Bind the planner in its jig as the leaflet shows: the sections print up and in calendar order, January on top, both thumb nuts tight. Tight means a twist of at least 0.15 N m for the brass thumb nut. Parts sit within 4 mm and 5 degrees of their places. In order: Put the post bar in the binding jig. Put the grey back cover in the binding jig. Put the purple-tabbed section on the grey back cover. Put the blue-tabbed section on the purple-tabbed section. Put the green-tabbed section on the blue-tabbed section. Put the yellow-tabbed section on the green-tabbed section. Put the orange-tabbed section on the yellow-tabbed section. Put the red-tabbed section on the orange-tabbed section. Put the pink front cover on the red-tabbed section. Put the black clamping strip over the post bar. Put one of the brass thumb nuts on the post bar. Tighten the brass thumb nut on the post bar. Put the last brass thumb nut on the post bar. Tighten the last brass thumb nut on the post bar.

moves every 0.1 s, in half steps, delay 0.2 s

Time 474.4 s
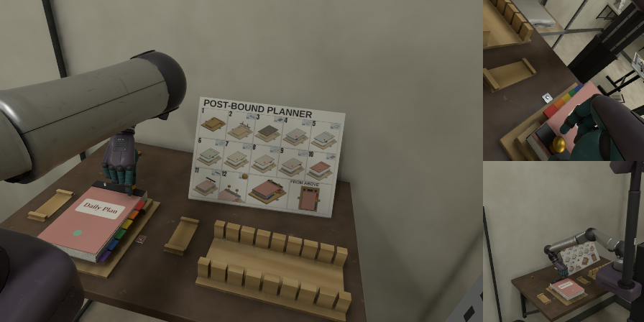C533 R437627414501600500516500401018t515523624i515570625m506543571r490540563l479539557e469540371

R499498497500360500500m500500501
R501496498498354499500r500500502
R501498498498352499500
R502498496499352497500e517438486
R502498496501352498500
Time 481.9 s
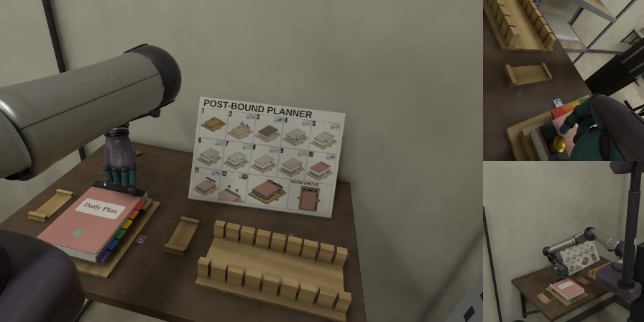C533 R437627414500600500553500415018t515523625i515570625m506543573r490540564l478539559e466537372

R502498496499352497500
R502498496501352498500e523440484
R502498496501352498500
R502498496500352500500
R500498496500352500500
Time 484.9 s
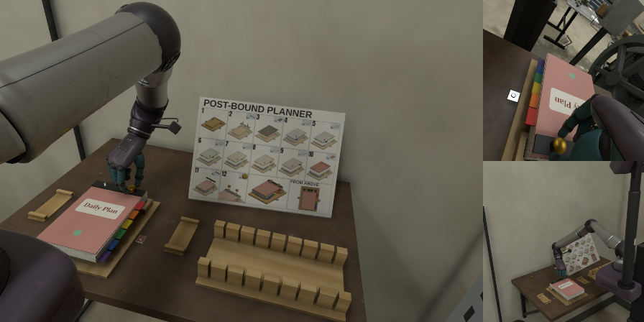C533 R437627413500600499446500416011t515527625i516562626m506544574r490540566l479539560e467524370

R500498500500508500500t501511497i501491497m500500497r500500497l500500497
R500500500500544500500t501509498i501493498
R500498500500588500500t500509498i501492498m500500497
R501498498502624501500m500500497r500500497l501500498
R501498498502640501500i501491497m500500497l501501498e585446440
R501498498501646503500t501510498i501490497m500500497r500500497l501501498
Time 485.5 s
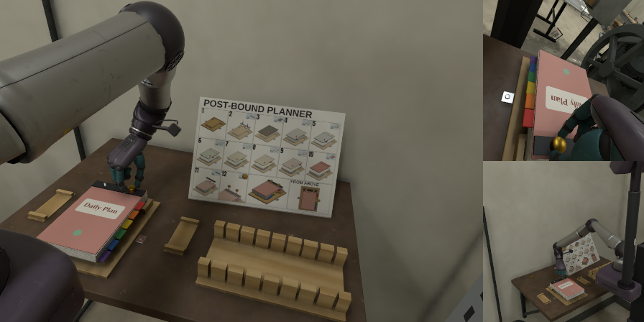C533 R437627414501600499426500433008t515530624i516562625m506544571r490540563l479539557e474521366

R501498498501648503500t502512497i502488496m500500497r500500497l500500498
R501498498501650503500t502514496i502487496m500500497l500500498
R501498498502650501500t502515496m500500497r500501497l500500498
R502498496500650500500t502517495i502485495m500500497l500501498
R502498496500650500500t502518494m500500497
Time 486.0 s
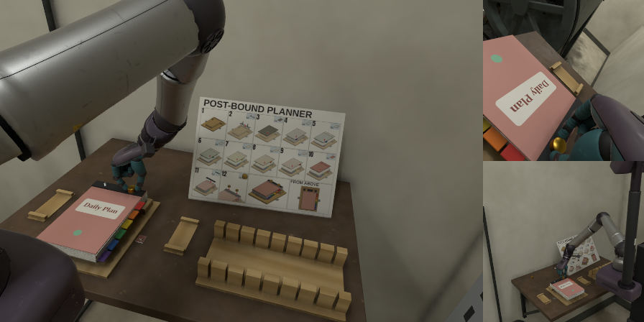C533 R436627414500600500403500524008t515529624i516561625m506544566r491540559l479540553e487509354

R503498497500648500500m500501498r499501499l500501499e509486484
R503498497503648499500l500501499
R503498497501648498500
R502498495501648498500t503518495r500501499
R502498496499648497500e450536556
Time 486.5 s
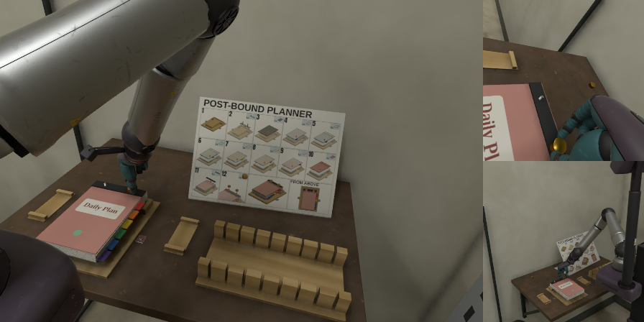C533 R436627414498600500468500595008t514530624i516561625m506545563r490542557l478542551e489507351

R500498496499648497500
R500498496499648497500e427550568
R500498496499648497500
R498500495499648497500e429566560
R498498495499648497500
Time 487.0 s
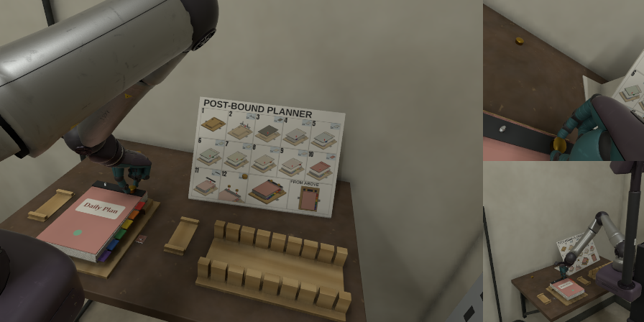C533 R437627414498600501562500578008t514530624i516561625m506545563r490542556l478542551e478515362

R498498495499650497500
R498498495498650499500t504517495r500501500
R495500496498648499500e462572526
R495500496497648501500
R495500496497648501500
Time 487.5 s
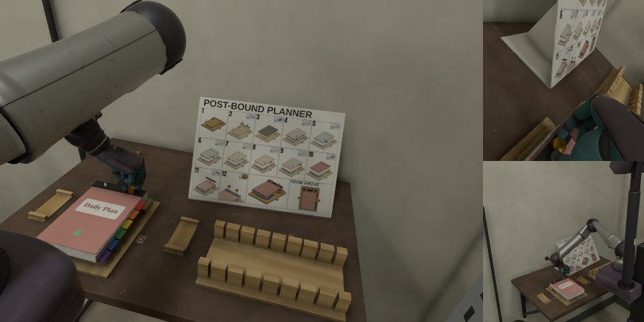C533 R437627414500600501599500489008t513530624i516561625m506545563r490543556l478542551e467527371

R497500497497648501500t506517495
R497500497499648502500
R499500497500640500500t505513496i502488496
R503498499500604500500t501504499i500496499
R506498501500562500500t500498500i500501500
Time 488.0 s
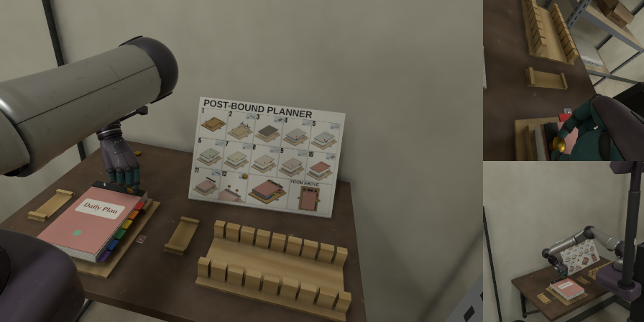C533 R436627413500600500545500411007t513531624i516562625m506545563r490543556l478542551e467539372

Rt501496500i500503500
Rt501494500i500505500
Rt502493500i500508500m500498503r500498503l501498502
Rt501495500i499506500m500499503r500497504l501497503
Rt502498500m500498508r500498506l500498506
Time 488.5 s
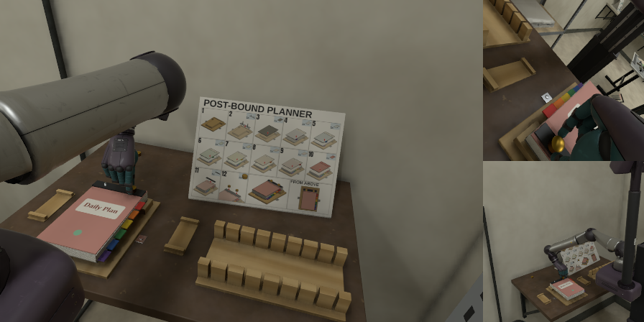C533 R437627414500600500510500401014t513527624i516566625m506545563r490543556l478542551e469541371

R501498498500492500500i499500500m500499507r500499503l500499504
R501498498500454500500m500500506r500500502
R501498498500410500500i500499500m500501503r500500502l500500502
R499498497500374500500e476466509
R499498497500358500500m500500502r500500502
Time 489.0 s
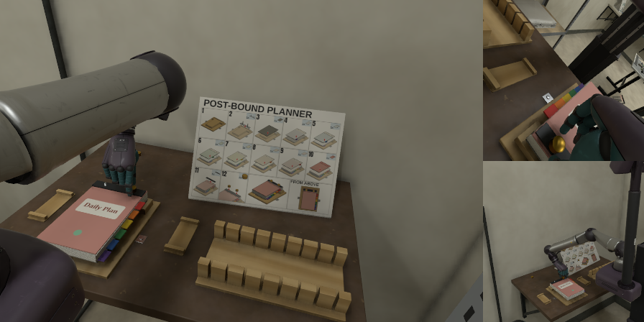C533 R437627414500600500521500402018t515523624i515570626m507543572r490540562l479539557e468539371

R501498498501352498500r500500502l501500502
R501498498501350498500r500500502
R501498498501350498500r500500502
R500498496499350497500
R500498496498350499500e539434472
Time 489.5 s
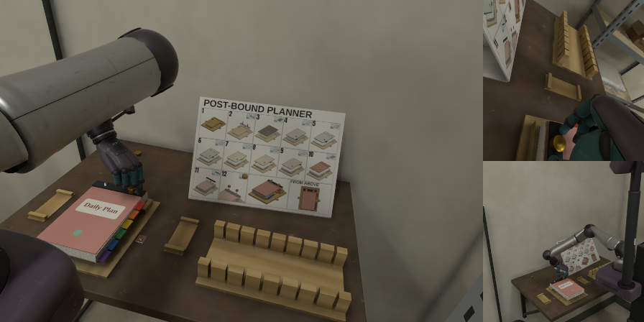C533 R437627414500600501592500460018t515523624i515570626m507543574r490540565l479539559e467529371

R500498496498350499500
R500498496500350500500
R500498496500350500500e569440446
R500498496500350500500
R501498494500350500500
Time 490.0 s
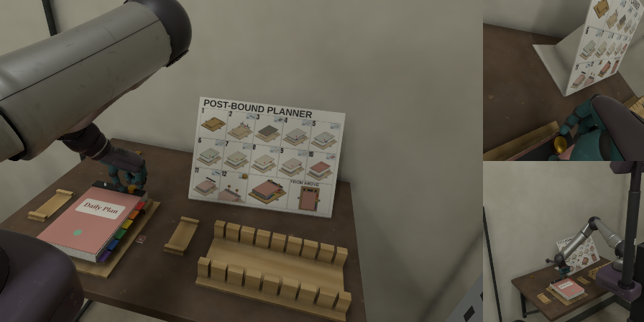C533 R437627414500600500582500557018t515523624i515570626m507543574r490540566l479539560e476516364

R501498494502348501500e571456431
R501498494501348503500
R502498495501348503500
R504498495499350502500t500504501i500494500
R504498495500350500500
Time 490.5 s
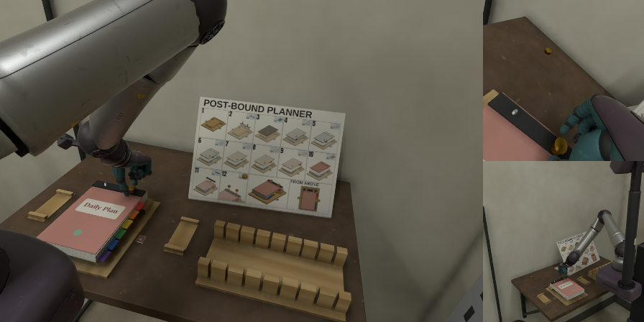C533 R436627414500600500485500599018t515523624i515570626m507543574r490540566l479539560e487507353

R506498496500358500500t500504500i500494500e498508505
R508498497499394502500t500506500i500498500
Rt500506500
Rt500505500
Rt500503499i501495499
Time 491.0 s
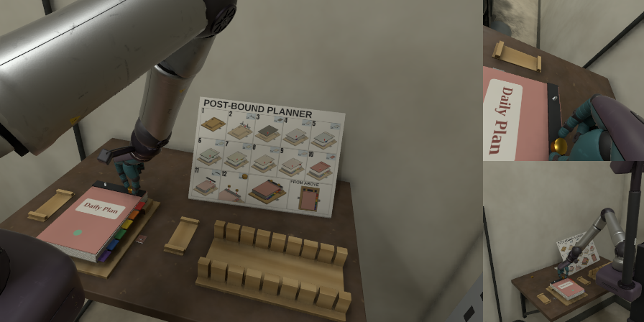C533 R437627413500600500418500557010t515529625i515564626m507543574r490540566l479539560e487506352

Rt500508497i502488497m500500498r500500498l500500498
Rt501513495i503483494m500500497r500500497l500500497
R500498500500506500500t501514495m500500497
R500498500500540500500t501515495i502483495m500500497r500500497l501500497
R500498500500578500500t500516495i502484495m500500497r500500497
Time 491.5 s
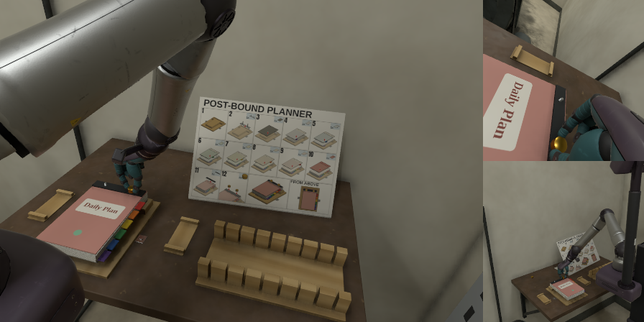C533 R437627413500600500415500552006t516531624i516562625m507543572r490540564l479539558e487507352

R500498500502610501500m500500497l501501498
R503498499503626499500t501517495m500500497r500500497l500500498
R503498499501632498500m500500497l500500498e501516507
R503498497501634498500t503518494m500500497r500500497l500500498
R505498498499634497500t505517495i501487495m500500497l500501498
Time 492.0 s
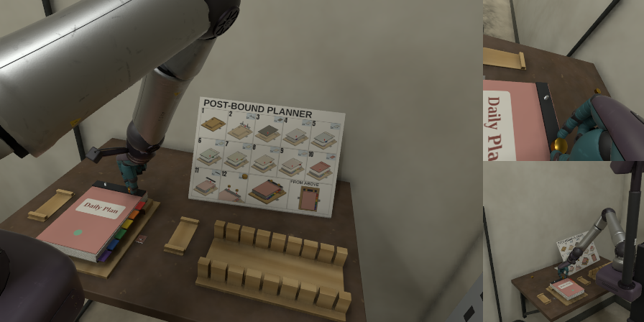C533 R436627414499600500464499593006t513530624i516560625m507543567r491540559l479539554e489506351

R506498496499626497500t505513497i501490497e458536549
R507498494499594497500t501504499i500497499m500500501r500500501l500500501
Rt496497500i500502500
Rt496493500i500504500
R508500493501508498500t497492500i500504500
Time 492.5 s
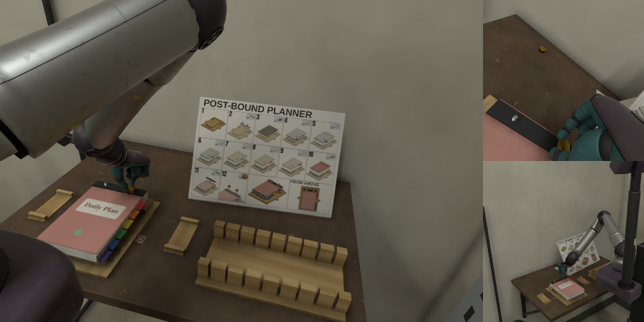C533 R436627414499600500536500593006t516532624i516562625m507543566r491540559l479540553e484512358

Rt499492500i499506500m500500502r500500503l500500502
R499500497t501496501i498506500m500500506r500500504
Ri499505500r500499503
R500498500500492500500t502500500i499501500m499500505r499500502l500500502
R500498500500460500500i500499500r499500502
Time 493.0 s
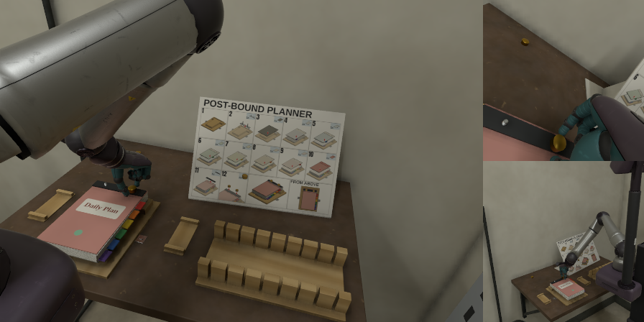C533 R437627413500600500540500592018t513523624i515570626m507543570r491540562l479540555e483512358

R500498500500424500500m500500502l500500502
R501498498500394500500t501500500r500500502l500500502e538470456
R502496496500378500500
R502496496500372500500r500501502
R502496495502374501500l500500501
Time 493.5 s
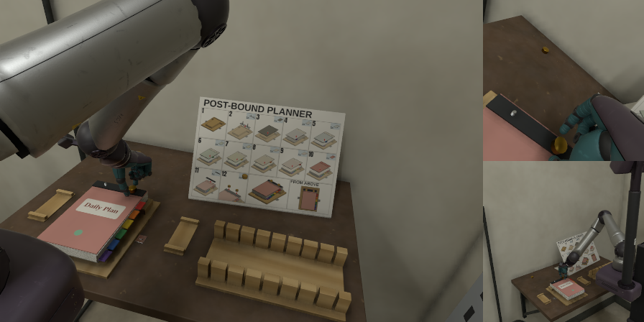C533 R437627414500600500503500600018t515523624i515570626m507543574r490540565l478540558e487508353

R502500490507406503500
R504498491512444508500
R504498491512476508500l501499501
hold
hold
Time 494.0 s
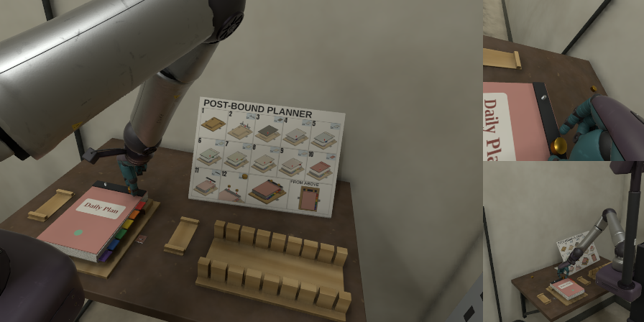C533 R437627413497600504441495581018t515523624i515570626m507543574r490540566l478539559e494509347

hold
hold
hold
R500500500
R500502500t500505500i500494500
hold
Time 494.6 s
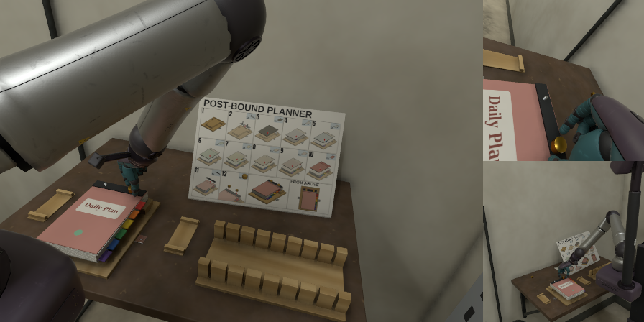C533 R437627413496600506440493580018t515523624i515570626m507543574r490540566l479539560e496511346

Ri500494500
Rt500499500i501494500
Ri501494500
Rt500504499i501496499r500500499l500500499
Rt500509498i501492497m500500498r500500497l500501498
Rt500514497i501488496m500500497l501500497
Ri502487496m500500497r500500497l501500497
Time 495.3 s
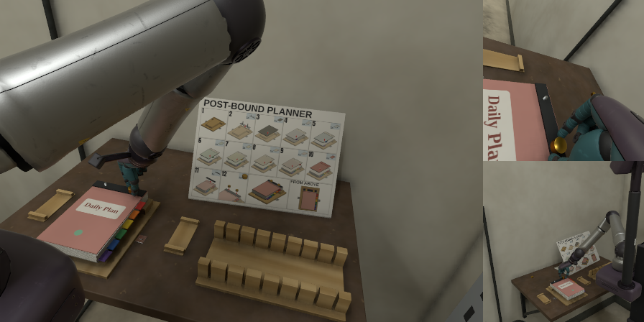C533 R437627414496600506440493580011t516527624i516563626m507543574r490540566l479539559e496511346

R501498498t499512497i502487496m500500497r500500497l501500497
Rt498510497i502487495m500500497r500500497
Rm500500497r500500497l500500498
Ri502487496m500500497r500500497l500500498
Rm500500497l500500498
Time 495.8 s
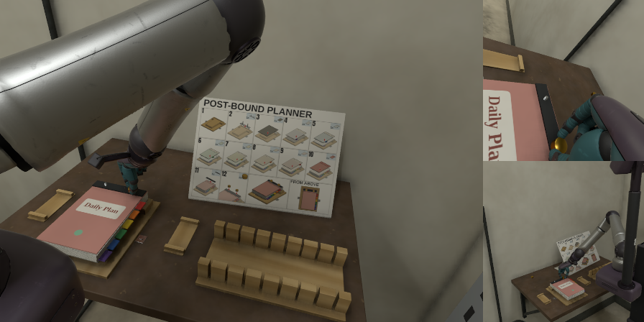C533 R437627413496600506440493580007t517531624i515562625m507544569r490540561l479539555e496511346

Rm500500497r500501497l500501498
hold
Rm500500497l500501498
Rt498513497i502483494m500501498r500501499l500501499
Rt500524491i505472487r500502499
Rt501532486i507465481l500501500
Rt501532485i507465481
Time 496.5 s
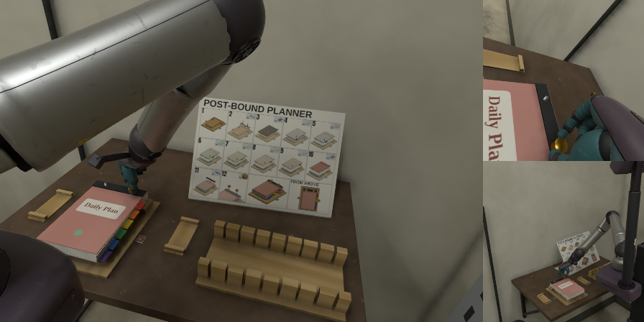C533 R436627413496600506440493580006t517531624i515561625m507544563r490542557l478541551e496511346

R504498500500504500500t502533485i507465481
R508498501500516500500m500501499r499500499
R515498507503532499500t501524488i505477487l500500499
R515498507503544499500e515514491
R515498505501550498500t496497503i498512504m499498512r500498510l501497508e514520493
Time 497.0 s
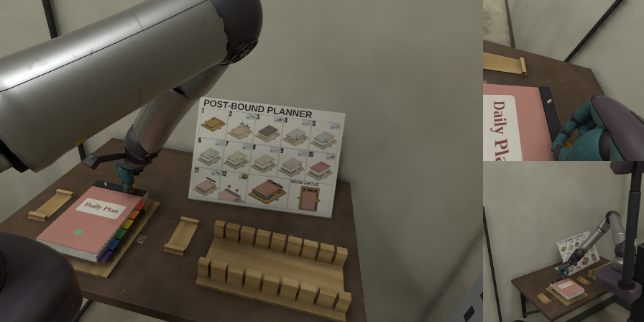C533 R435627412495600505444493583000t519541621i518550622m507545563r490543556l478542551e496512346

R515498505501552498500t496498503e512522497
R516500503501550498500t496499503
R516500503501536498500t496502501
R513500501501522498500t495502499i500497499
Rt497517493i502481493m500500498r500500498l500501499
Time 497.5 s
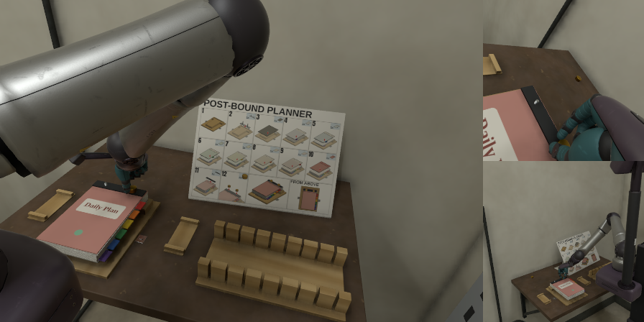C533 R436627413498600506474493596001t520537625i516563626m506543575r490541566l479539559e498516346

Rt499530485i505468485m500500497r500500497l501500497
Rt500536480i507463480
Rt499531482i507466482m500500497r500500497l501501497
R502498496500500500500t498522487i506470483m500500497r500500497l501501497
Rt497520488m500500497
